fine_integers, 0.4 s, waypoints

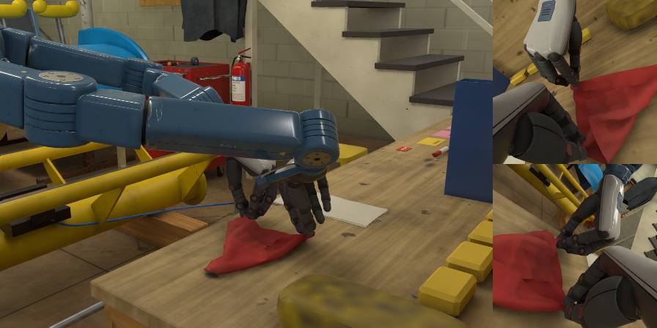R 916 -376 911, 27 14 -95, -20 97 9, 0, tips 20 60 177, 30 76 180, 6 69 178, -17 70 173, -40 73 155. L 812 -254 895, 1 -2 -100, -87 49 -2, 0, tips 19 -53 179, 28 -70 178, 6 -70 178, -17 -70 172, -39 -73 156. Camera 681 -1382 1345, 10 96 -28, 99 -11 -1
91571,-37606,91080,-2743,28327,1696,0,2032,5967,17694,3032,7579,17969,569,6891,17789,-1744,7049,17298,-3953,7328,15501,81161,-25405,89512,-15785,27130,-367,0,1904,-5301,17869,2823,-7025,17783,614,-6978,17838,-1748,-7001,17220,-3872,-7295,15552

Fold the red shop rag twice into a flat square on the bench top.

91567,-37607,91085,-2667,28379,1652,0,2268,7422,17206,2874,6423,17548,626,6540,17613,-1744,7120,17297,-3940,7354,15501,81160,-25406,89517,-15778,27134,-368,0,2436,-9012,16499,2810,-5496,17196,610,-6252,17410,-1747,-7037,17218,-3905,-7340,15551
